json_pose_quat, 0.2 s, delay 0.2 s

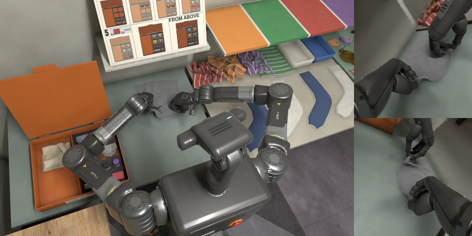R 509 -106 814, 2 2 -100, 71 70 3, 16, tips 16 35 122, 21 65 124, 4 66 124, -13 65 122, -28 67 110. L 546 46 848, 4 -2 -100, -85 53 -4, 1, tips 16 -39 123, 21 -55 125, 4 -56 125, -12 -51 122, -28 -52 109. Base. Camera -114 215 1901, 46 -23 -86, -34 -94 7
{"right": {"position": [0.509, -0.106, 0.814], "rotation": [0.004, 0.387, 0.922, 0.015], "gripper": 0.016, "thumb": [0.016, 0.035, 0.122], "index": [0.021, 0.065, 0.124], "middle": [0.004, 0.066, 0.124], "ring": [-0.013, 0.065, 0.122], "little": [-0.028, 0.067, 0.110]}, "left": {"position": [0.546, 0.046, 0.848], "rotation": [0.010, -0.483, 0.875, -0.019], "gripper": 0.001, "thumb": [0.016, -0.039, 0.123], "index": [0.021, -0.055, 0.125], "middle": [0.004, -0.056, 0.125], "ring": [-0.012, -0.051, 0.122], "little": [-0.028, -0.052, 0.109]}, "base": [0.000, 0.000, 0.000]}

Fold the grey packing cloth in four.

{"right": {"position": [0.509, -0.106, 0.813], "gripper": 0.018, "thumb": [0.016, 0.031, 0.124], "index": [0.021, 0.065, 0.125], "middle": [0.004, 0.064, 0.124], "ring": [-0.013, 0.061, 0.122], "little": [-0.027, 0.063, 0.110]}, "left": {"gripper": 0.000, "thumb": [0.016, -0.045, 0.121], "index": [0.021, -0.050, 0.124], "middle": [0.004, -0.053, 0.124], "little": [-0.028, -0.053, 0.109]}}
